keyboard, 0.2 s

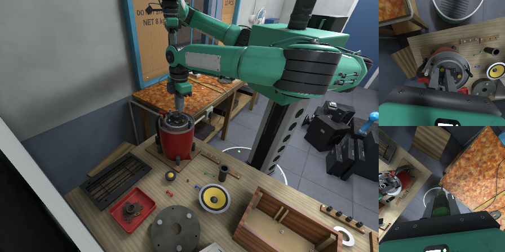R -78 200 876, 0 100 0, -22 0 97, 29. L -28 370 602, 0 100 0, 52 0 -85, 15. Base. Camera 602, 2 61 79, 100 -4 0

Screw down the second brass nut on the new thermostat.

R> x29 L> a1 f7 s1 q23
